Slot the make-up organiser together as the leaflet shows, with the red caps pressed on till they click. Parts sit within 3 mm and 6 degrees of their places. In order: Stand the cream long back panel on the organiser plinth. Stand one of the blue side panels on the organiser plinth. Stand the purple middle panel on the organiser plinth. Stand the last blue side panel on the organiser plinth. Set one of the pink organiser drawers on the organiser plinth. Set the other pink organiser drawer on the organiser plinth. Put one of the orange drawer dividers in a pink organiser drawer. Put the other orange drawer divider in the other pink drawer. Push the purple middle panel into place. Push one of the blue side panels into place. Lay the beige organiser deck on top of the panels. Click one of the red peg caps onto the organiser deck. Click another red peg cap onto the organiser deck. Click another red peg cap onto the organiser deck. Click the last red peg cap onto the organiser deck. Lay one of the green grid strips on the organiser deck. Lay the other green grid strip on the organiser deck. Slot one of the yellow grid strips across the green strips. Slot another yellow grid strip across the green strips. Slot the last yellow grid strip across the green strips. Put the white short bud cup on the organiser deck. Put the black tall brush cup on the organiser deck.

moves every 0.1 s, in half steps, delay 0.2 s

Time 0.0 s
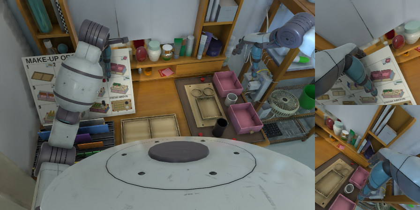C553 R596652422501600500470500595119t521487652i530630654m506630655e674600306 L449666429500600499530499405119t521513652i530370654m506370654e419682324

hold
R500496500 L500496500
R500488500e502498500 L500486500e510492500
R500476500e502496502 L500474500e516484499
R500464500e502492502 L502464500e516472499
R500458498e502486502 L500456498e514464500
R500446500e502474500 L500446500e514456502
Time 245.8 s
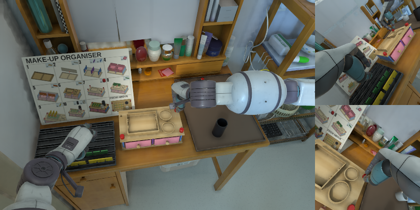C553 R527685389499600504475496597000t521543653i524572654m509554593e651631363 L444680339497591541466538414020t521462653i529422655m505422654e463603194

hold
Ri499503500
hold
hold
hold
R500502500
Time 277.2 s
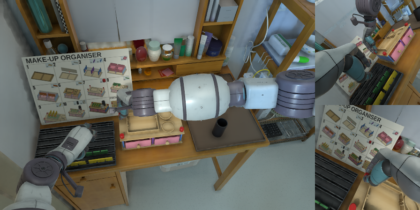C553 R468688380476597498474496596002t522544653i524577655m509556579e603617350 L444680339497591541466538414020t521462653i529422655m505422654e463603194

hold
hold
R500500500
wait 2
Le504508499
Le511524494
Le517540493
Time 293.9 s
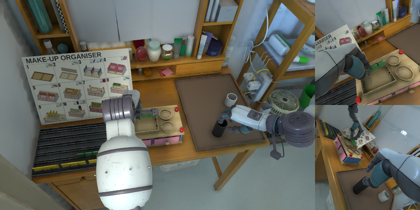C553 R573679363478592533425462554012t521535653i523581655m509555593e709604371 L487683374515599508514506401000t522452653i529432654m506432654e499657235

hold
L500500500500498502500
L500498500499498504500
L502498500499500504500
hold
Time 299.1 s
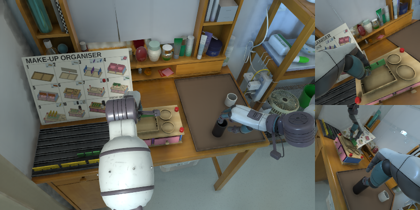C553 R573679363478592533425462554012t521535653i523581655m509555593e709604371 L487685374512599507514506401000t522452653i530433655m506432654e499657235

hold
L500502500500500502500t503484495i500510496m500505498
L500504500501500504500t503480493i500513494m500506497
L502504498499498504500
L502502498499498504500t503480493i499514495m501507497
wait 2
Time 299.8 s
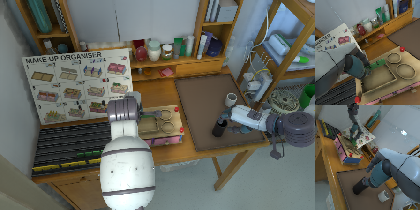C553 R573679363478592533425462554012t521535653i523581655m509555593e709604372 L487686374510599507515506401000t522451653i531433654m505432654e499658235

hold
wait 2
L500502500502500502500
hold
L500504500
L498504500
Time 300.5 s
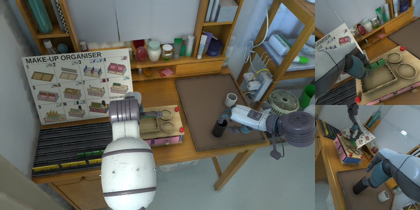C553 R573679363478592533425462554012t521535653i523581655m509555593e709604372 L487686374508599508515507401000t522452653i530433655m506432654e500658234

hold
L500502500
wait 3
L502502500500498500500
hold
L502504500501498496500
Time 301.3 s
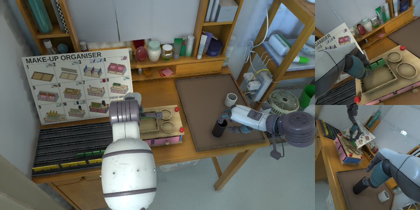C553 R573679363478592533425462554012t521535653i523581655m509555593e709604372 L486687374508599508515507401000t522452653i530433655m506432654e500658234

L500504500
L498508500501500496500
L498506500
hold
L500502500
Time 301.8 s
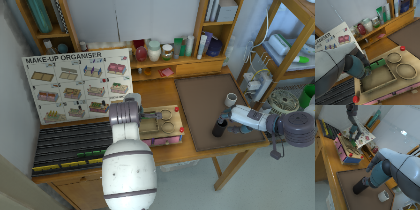C553 R573679363478592533425462554012t521535653i523581655m509555593e709604372 L487688374511599509516507402000t522452653i530433655m506432654e501659233

hold
hold
hold
L500506500
L500510500
L500512500
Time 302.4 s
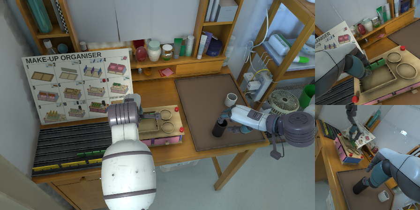C553 R573679363478592533425462554012t521535653i523581655m509555593e709604372 L487688374511599509516507402000t522452653i530433655m506432654e501659233

L500510500t502484495i499510496m500505498
Lt501495498i500503498m500501499
L500506500t500500499i500499500m500499500
L500506500498500498500t500501500
L500504500i500499500m500499500
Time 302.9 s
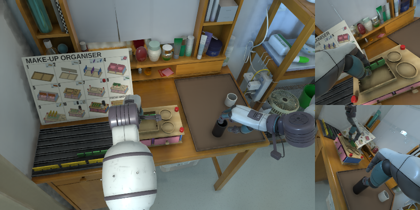C553 R573679363478592533425462554012t521535653i523581655m509555593e709604371 L487690374510599510516508402000t522453653i530432655m506432654e501659233

Lt500501500i500499500m500498500
L500498500t500502500i500497500m500496501
L500482500t500503500i500497500m500494501
L498462498t500501500i500499500m500496501
L489448492t500503500i500496500m500496500e485488505
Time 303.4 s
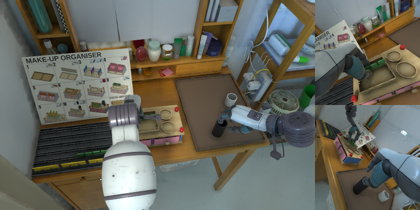C553 R573679363478592533425462554012t521535653i523581655m509555593e709604372 L487689374511599509516507402005t522455654i530430655m506430654e501659233

L475448484498500502500m500498500e479484497
L448468466496500503500e470478480
L421492450497500505500
L410516442495500505500
L408524442495500505500
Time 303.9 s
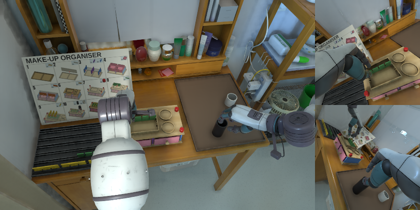C553 R573679364478592533425462554012t521535653i523581655m509555593e709604372 L479678368509599508516506402013t522459654i530426655m506425655e496655232

L412528445495500505500i499500500
L414532445495500507500
L416538445495500507500
L417542449497498507500
L424546454497498505500
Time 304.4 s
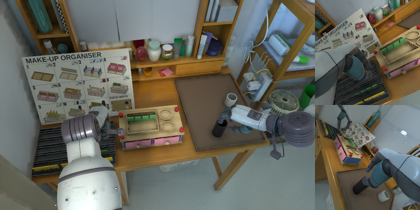C553 R573679363478592533425462554012t521535653i523581655m509555593e709604372 L455686353504600503516503401013t522459654i530425655m506425655e488649220

L437548460497500505500e497496484
L457540473497500505500
L477532485
L491516495
L500506498
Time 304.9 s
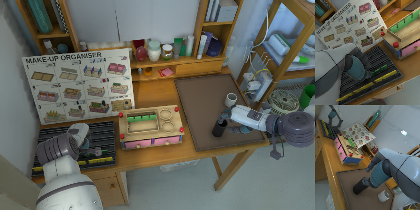C553 R573679363478592533425462554012t521535653i523581655m509555593e709604372 L438697343500600501516500401013t522459654i529425655m506425655e487646214

hold
hold
hold
L500516498
L500530498
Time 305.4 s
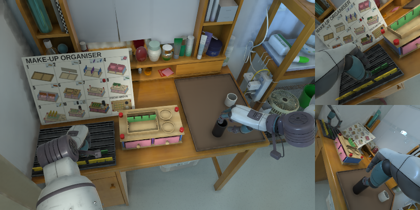C553 R573679363478592533425462554012t521535653i523581655m509555593e709604372 L438698342500600500516500401013t522459654i529425655m506425655e487647214

L500534498
L498526500t500497500i500502500m500502500
L500516500t500494500i500506500m500505500
L502508500m500505500
L500502500t500494500i500506500m500506500
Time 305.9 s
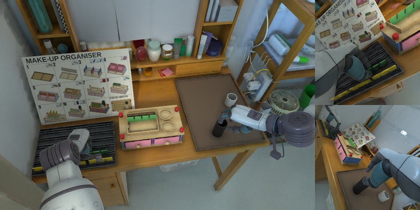C553 R573679363478592533425462554012t521535653i523581655m509555593e709604372 L438705342500600500516500401009t522456654i529427655m506427655e488648215

Lt500495500i500506500m500506500
Lt500499500i500501500m500506500
Lt500495498i500504498m500501499
Lt500490496i500505497m500501498
Lt501487495i500507497m500501497
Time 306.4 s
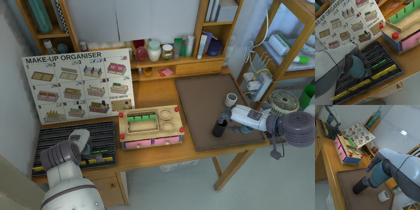C553 R573679363478592533425462554012t521535653i523581655m509555593e709604372 L438705342500600500516500401001t522454654i530432655m506433656e489648215

L500498500t501486495i500508497m500503498
L500480500t502482493i500512495m500506497
L502456500i499513495
L509428503
L520410509
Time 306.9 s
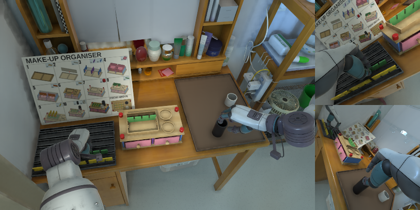C553 R573679363478592533425462554012t521535653i523581655m509555593e709604372 L438703342500600500516500401000t522451653i530432654m506432654e488648214

L537406518
L555418528
L573438535498502498500
L584452541
L592468544e518522534
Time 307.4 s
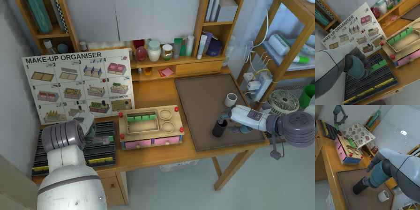C553 R573679363478592533425462554012t521535653i523581655m509555593e709604372 L447681346500600500516500401000t521451653i529432654m506432654e484644214

L594484545500502500500
L595498547
L594508545
L588516542
L575518537
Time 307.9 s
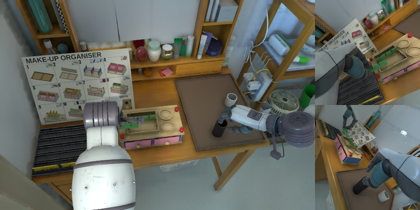C553 R573679363478592533425462554012t521535653i523581655m509555593e709604372 L474676359499600500515500401000t522451653i529432654m506432654e490650225

L555520528
L535518517
L515510508
L504504501
hold
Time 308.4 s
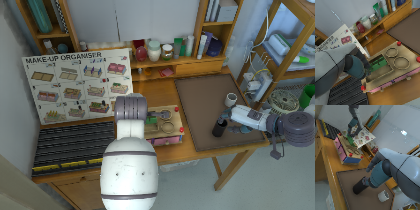C553 R573679363478592533425462554012t521535653i523581655m509555593e709604372 L487680366499600500515500401000t522451653i529432654m506432654e495655230

hold
hold
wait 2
L500502500504500501500
L500504498506500501500
L502504498508500501500
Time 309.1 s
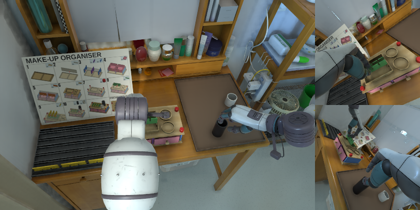C553 R573679363478592533425462554012t521535653i523581655m509555593e709604372 L487680366499600500515500401000t522451653i529432654m506432654e495655230

L502504498507500503500
hold
hold
L500502500
L500504500
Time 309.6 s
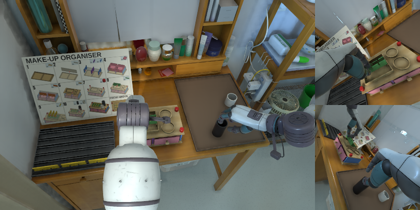C553 R573679363478592533425462554012t521535653i523581655m509555593e709604372 L487681366498600505515505401000t522451653i529432655m506432654e497656227

L500506500
hold
hold
hold
hold
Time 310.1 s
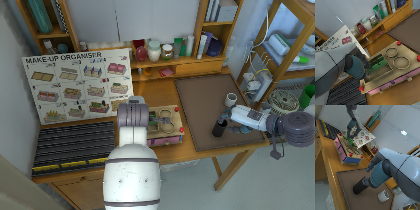C553 R573679363478592533425462554012t521535653i523581655m509555593e709604372 L487682366498600505515505401000t522451653i529432655m506432654e497656227

L502504500
L502506500502502502500
L502506500502502500500
L502502500
L500504500499500496500
L498506500501500494500
L496508501
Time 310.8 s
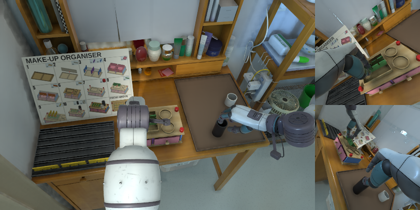C553 R573679363478592533425462554012t521535653i523581655m509555593e709604372 L488683366498600506514506401000t522451653i529432655m506432654e497657226

L498508498
hold
L500502500
hold
hold
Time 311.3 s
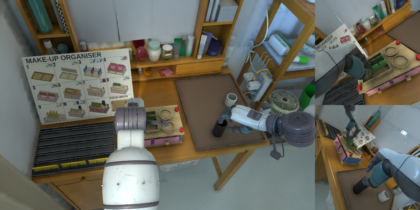C553 R573679363478592533425462554012t521535653i523581655m509555593e709604372 L487685365501600506514506401000t522451653i529432655m506432654e498657226

hold
L500504500
L500508500
L500512500498500498500
L498510502t501487496i500510496m500504498
Lt500496499i500503499m500501500
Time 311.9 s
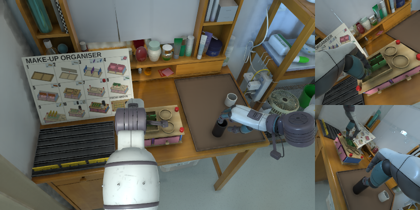C553 R573679363478592533425462554012t521535653i523581655m509555593e709604372 L487686366501600506514506401000t522451653i529432655m506432654e498657226

L500506500t500500499i500499500m500499500
L500504500t500500499m500498500
Li500499500m500498500
L498502500t501500500i500499500m500497500
L500498500t500502500i500497500m500495501
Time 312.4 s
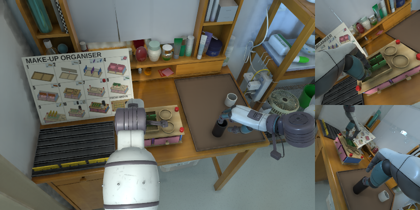C553 R573679363478592533425462554012t521535653i523581655m509555593e709604372 L487686366501600506514506401002t521454653i529431655m506432654e498657226

L500490500t500505500i500495500m500492501
L500482500t500505500m500492501
L498478500m500497500
L500480500
L500488500i501499500m500502500
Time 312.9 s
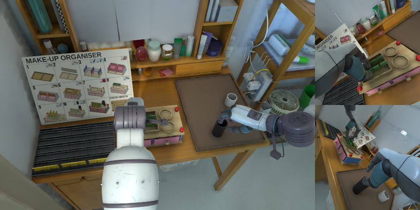C553 R573679363478592533425462554012t521535653i523581655m509555593e709604372 L487684366501600506514505401013t521458653i529426655m506424654e497657226

hold
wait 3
Lt500501501i500497501
Lt499513503i498484503m501509493
Lt499532504i495465503m502521471
Lt500546499i495458499m502521451
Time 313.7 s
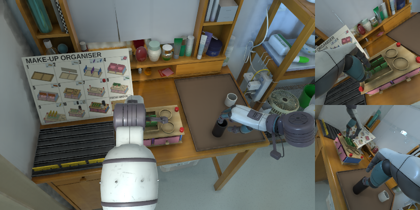C553 R573679363478592533425462554012t521535653i523581655m509555593e709604372 L487682366501600505514505401014t522459653i530425655m506425654e496656227

Lt501541496i493462495m502509452
Lt501526495m501501471
hold
Lm500499495
hold
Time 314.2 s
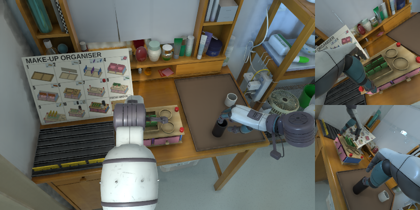C553 R573679363478592533425462554012t521535653i523581655m509555593e709604372 L487682366501600506514505401082t522512653i522372653m508446597e496656227

hold
Lm500500499
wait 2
L498498498500498502500i500503501
L490488489501498506500t500497501i500510502
L476480478500498510500t500493502i500513502
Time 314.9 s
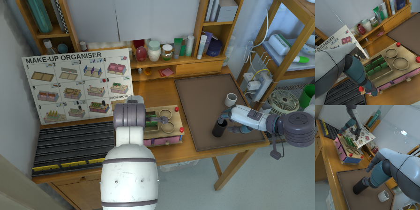C553 R573679363478592533425462554012t521535653i523581655m509555593e709604372 L487682366501600506514505401085t521514652i521371653m508446593e496656227

L453486457501496518500t500490501i500513501
L433502438502494522500t500489501i500511500e487486433
L426520429500494524500t500490500i500511500
L424530429500494526500t500490500i500511500
L426540433500494526500t500490500i500511500
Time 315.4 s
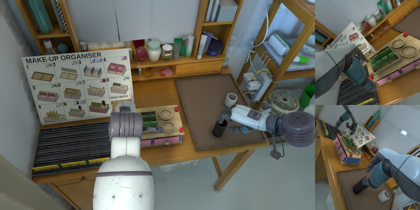C553 R573679363478592533425462554012t521535653i523581655m509555593e709604372 L475680355487599506517508402064t522502654i522389655m508446593e494653218

L431550438500492526500t500490500i500511500
L438556445500492526500t499491500i500511500
L452560455500494522500t500491500i501511500
L471554470499496518500t500491500i501511500
L486540486498498512500t500491500i501511500
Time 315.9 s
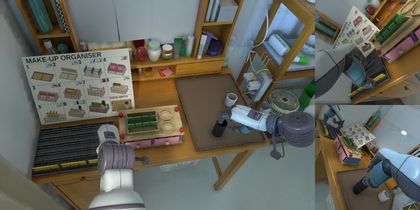C553 R573679363478592533425462554012t521535653i523581655m509555593e709604372 L455694338463593505521513403039t521486654i522408655m508446593e496652197

L495522497t500490500i501511500
Lt500489500i501506500
Lt500489500i501505500
Lt500489500i500503500
Li500501500
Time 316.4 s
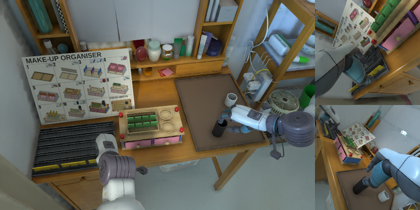C553 R573679363478592533425462554012t521535653i523581655m509555593e709604372 L453699336458591504521514403019t521473654i524421655m508446593e499654196

Lt500495498i500506498m500500499
Lt500498500i500501500m500500501
Lt500496500m500500501
Lt500494499i500503499m500500499
Lt500499500i500499500m500500499
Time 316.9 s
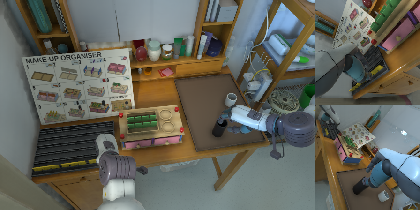C553 R573679363478592533425462554012t521535653i523581655m509555593e709604372 L453699336458591504521514403007t522463653i524424655m508446593e499654196

Lt499500500
Lt500501501m500500501
hold
hold
hold
L500516500
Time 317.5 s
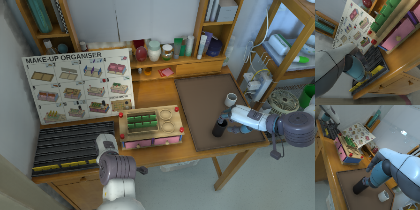C553 R573679363478592533425462554012t521535653i523581655m509555593e709604372 L453699336458591504521514403005t522460654i524424655m508446593e499654196

L500530498
L500534498
L498528500t500497500i500501500
L500518500t500493499i501504500
L502508500
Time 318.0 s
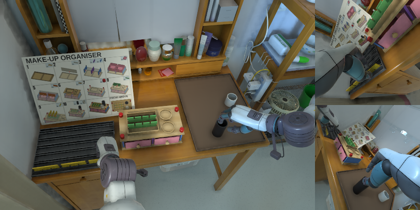C553 R573679363478592533425462554012t521535653i523581655m509555593e709604372 L453704336458591503521514403005t522460654i524424655m508446593e501655196

Lt499495500i500505500
L500502500t500497500i500504500
Lt500497500i500505500
Lt500496500i501505500
Lt500499500i500501500
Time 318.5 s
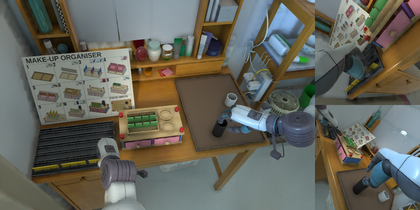C553 R573679363478592533425462554012t521535653i523581655m509555593e709604372 L453706336458591504521514403000t521453653i524430655m508446593e502656196

Lt501496498i501505498m500500498
L500498500t501491496i501509496m500501496
L500478500t502485494i503515494
L502454502t502485495m500500496
L514426510m500500496
